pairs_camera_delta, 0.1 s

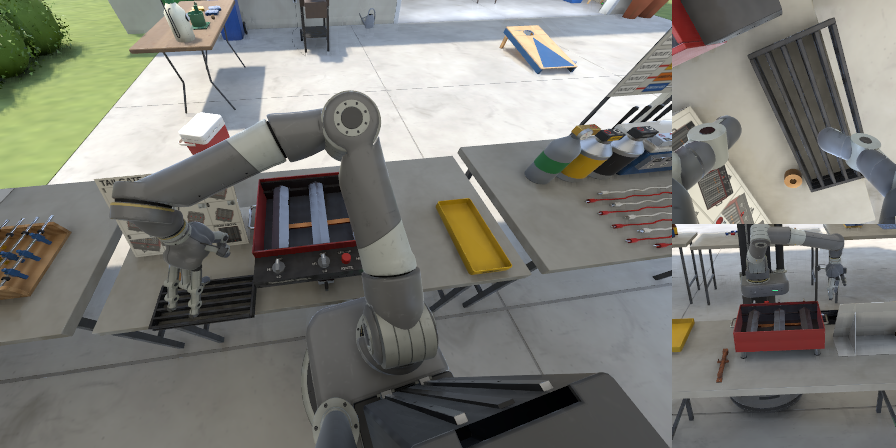R -345 123 634, 1 57 82, -30 78 -54, 65, tips 0 -50 175, 30 121 160, 0 39 168, -30 124 157. Base. Head -15 55. Camera 774, 0 -57 -82

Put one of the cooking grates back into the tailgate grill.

position x=-29 y=+27 z=+10 rotation rx=+0.1 ry=-5.1 rz=-6.5 grip=-14 thumb thumb_x=+0 thumb_y=+12 thumb_z=-15 index index_x=+0 index_y=+3 index_z=-3 middle middle_x=+0 middle_y=-4 middle_z=-7 ring ring_x=+0 ring_y=+0 ring_z=+0 | base forward=+0 left=+0 turn_left=+0.0 | head pan=-0.2 tilt=+0.0
